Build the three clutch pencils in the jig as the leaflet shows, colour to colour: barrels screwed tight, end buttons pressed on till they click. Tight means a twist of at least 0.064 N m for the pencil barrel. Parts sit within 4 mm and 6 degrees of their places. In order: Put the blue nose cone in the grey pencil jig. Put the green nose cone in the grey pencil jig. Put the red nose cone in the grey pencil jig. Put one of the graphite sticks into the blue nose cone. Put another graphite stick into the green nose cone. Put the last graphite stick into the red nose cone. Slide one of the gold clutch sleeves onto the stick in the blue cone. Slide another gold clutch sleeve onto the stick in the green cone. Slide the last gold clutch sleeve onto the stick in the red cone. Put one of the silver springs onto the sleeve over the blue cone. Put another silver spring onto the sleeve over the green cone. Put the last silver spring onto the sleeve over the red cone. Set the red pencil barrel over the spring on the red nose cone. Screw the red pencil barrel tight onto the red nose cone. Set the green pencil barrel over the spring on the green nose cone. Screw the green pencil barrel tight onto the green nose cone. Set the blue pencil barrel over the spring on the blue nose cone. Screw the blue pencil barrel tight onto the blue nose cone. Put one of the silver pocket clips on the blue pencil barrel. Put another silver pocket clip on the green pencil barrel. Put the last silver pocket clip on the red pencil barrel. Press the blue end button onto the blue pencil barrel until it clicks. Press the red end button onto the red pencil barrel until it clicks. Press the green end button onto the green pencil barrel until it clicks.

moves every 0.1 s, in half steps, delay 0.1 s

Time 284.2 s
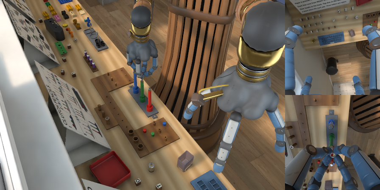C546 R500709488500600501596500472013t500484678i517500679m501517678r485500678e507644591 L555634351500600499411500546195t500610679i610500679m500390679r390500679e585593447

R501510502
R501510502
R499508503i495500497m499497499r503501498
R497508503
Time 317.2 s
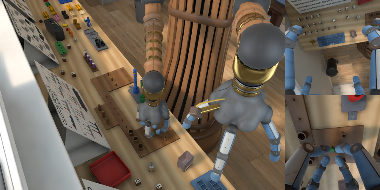C546 R511744433500600501593501464025t500478679i523500679m500523678r477500679e513637531 L555644351500600499411500546195t500610679i610500679m500390679r390500679e585604447

R499524503
R500514504t500502500i497500500m500498500r502500500
R501504502t500505500i495500500m500496500r504500500
R501500502i494500499
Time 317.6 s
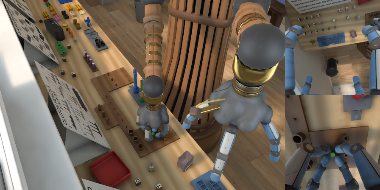C546 R511749433500600501593501464024t500479679i522500679m500522678r478500679e512636529 L555644351500600499411500546195t500610679i610500679m500390679r390500679e585604448

Rt500505500i494500499m500496500r505500500
Rt500505500i495500500m500496500r505500500
R500498504t500505500i496500500m500496500r505500500
R500496504t500505500i495500500m500495500r505500500
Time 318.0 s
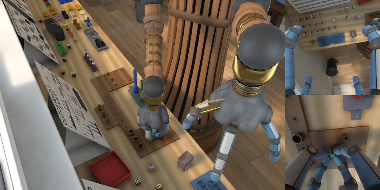C546 R511749433500600501593501464013t500485679i516500679m500518679r483500679e512636529 L555644351500600499411500546195t500610679i610500679m500390679r390500679e585604447

R500480504500498500500t500501499i498500499m500498499r502500499
R500460504t500505496i492500495m500492495r508500495
R498436511500498500500t500510494i485500491m500485491r515500491
R495420521t500512493i482500489m500482489r518500489
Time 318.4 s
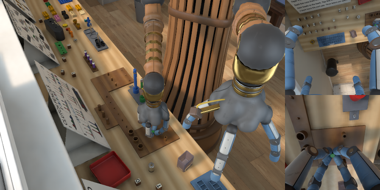C546 R511740434499600501594501465010t500486678i514500678m500516678r485500679e513639534 L555644351500600499411500546195t500610679i610500679m500390679r390500679e585604447

R493412537500498500500i483500490e505524547
R492412552502496499500e502526555
R488420569e495528560
R482428577502498499500
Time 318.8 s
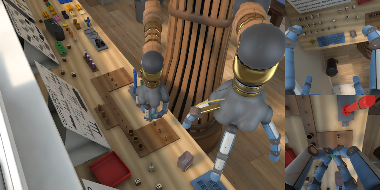C546 R510723442499600500594500467009t500487678i514500678m500516678r485500678e513644545 L555644351500600499411500546195t500610679i610500679m500390679r390500679e585603447

R481438586502498499500
R480446593504498499500
R475458599504498499500
R475468599502496499500
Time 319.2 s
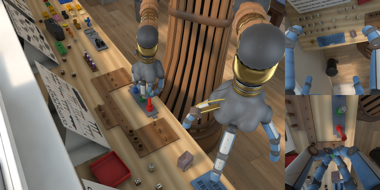C546 R505710461500600500595500468009t500487678i514500678m500516678r485500678e510651563 L555644351500600499411500546195t500610679i610500679m500390679r390500679e585603447

R478482596
R480492589504498500500
R483506573
R487516556502498499500
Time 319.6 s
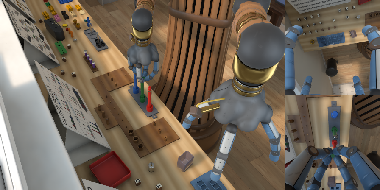C546 R501707481500600500595500470009t500487678i514500678m501516678r485500678e507654582 L555644351500600499411500546195t500610679i610500679m500390679r390500679e585603447

R493522537502496499500
R497520520
R498512507
hold
